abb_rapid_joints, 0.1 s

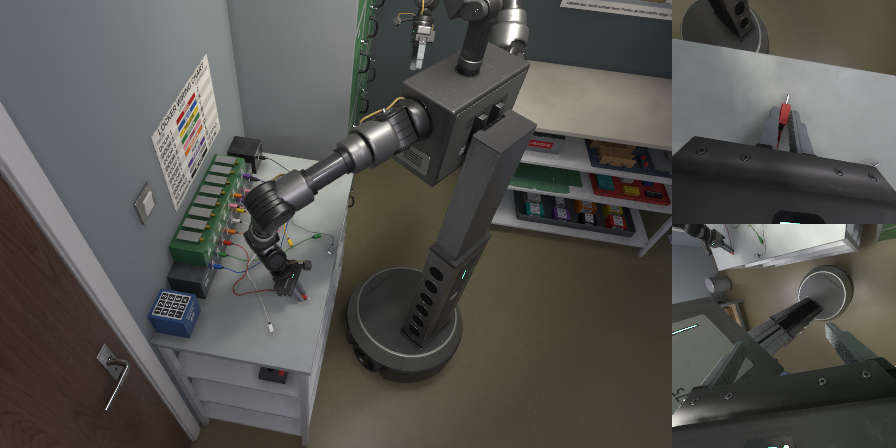R joints -38 141 51 134 -26 43 156, 317 -140 480, -34 44 -83, 59 -59 -55, 110. L joints 47 81 -116 94 -41 7 -49, 106 555 15, -36 -23 -90, -53 85 0, 14. Torso joints 929. Base. Camera -506 1051 1348, 44 -46 -77, -68 -73 5
T_ROB_R: MoveAbsJ [-38.2,141.5,51.2,134.1,-25.6,43.0,155.6], vmax, fine, tool0;
T_ROB_R: g_MoveTo 110.0;
T_ROB_L: MoveAbsJ [46.7,80.8,-115.7,93.8,-40.7,6.6,-49.2], vmax, fine, tool0;
T_ROB_L: g_MoveTo 14.5;
Set_torso [929.1];
Set_base [0.0,0.0,0.0];

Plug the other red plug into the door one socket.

T_ROB_L: MoveAbsJ [46.7,80.8,-115.7,93.9,-40.7,6.5,-49.2], vmax, fine, tool0;
T_ROB_L: g_MoveTo 0.0;
Set_base [-0.1,0.0,0.0];
